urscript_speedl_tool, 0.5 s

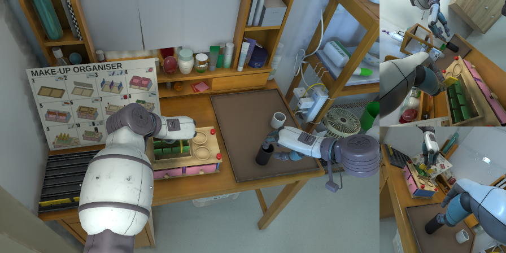R 294 715 459, -22 92 32, -75 -37 55, 12, tips 21 35 153, 23 81 155, 9 55 93. L -4 699 492, 3 90 44, -97 13 -20, 0, tips 22 -50 152, 26 -68 154, 9 -56 79. Base. Camera 1605, 3 79 61, 100 -4 0

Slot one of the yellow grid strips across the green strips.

speedl(in_tool([0.000, 0.000, 0.000, 0.00, 0.00, 0.00]), a=5) # right
rq_move(228) # right
set_thumb([0.000, 0.000, 0.000]) # right
set_index([0.000, 0.000, 0.000]) # right
set_middle([0.000, 0.000, 0.000]) # right
speedl(in_tool([0.004, 0.006, 0.008, 0.03, -0.01, -0.14]), a=5) # left
rq_move(255) # left
set_thumb([0.000, 0.000, 0.000]) # left
set_index([0.000, 0.000, 0.000]) # left
set_middle([0.000, 0.000, 0.000]) # left
set_base([0.000, 0.000, 0.000])
